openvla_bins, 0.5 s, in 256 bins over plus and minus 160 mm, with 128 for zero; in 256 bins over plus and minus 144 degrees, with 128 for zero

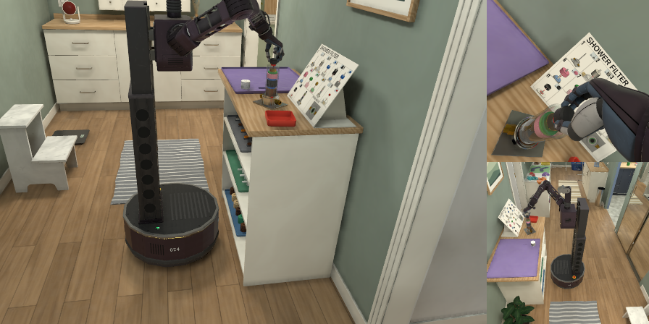R 136 -468 1746, -5 89 46, 94 -11 33, 23, tips 15 23 104, 20 57 105, 4 60 106, -8 34 49, -18 34 44. Base. Camera 1463, 5 -88 -46

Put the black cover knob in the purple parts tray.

127 128 126 130 87 107 35 127 115 132 129 135 130 129 134 129 128 129 127 128 129 128 128 128 128
